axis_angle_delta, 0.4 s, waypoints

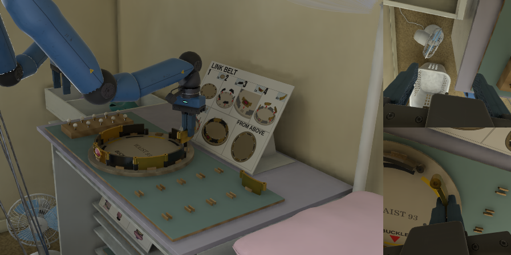R 606 -158 101, 0 0 -100, 45 -89 0, 7. L 418 467 123, 0 0 -100, 0 -100 0, 94. Base. Camera -216 -1350 648, 54 77 -34, 82 -57 2

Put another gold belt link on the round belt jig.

right position: 0.6 1.5 -0.1; rotation: 0.00 0.00 1.00 18.0; gripper: 0.0
left position: 0.0 0.0 0.0
base: 0.0 0.0 0.0
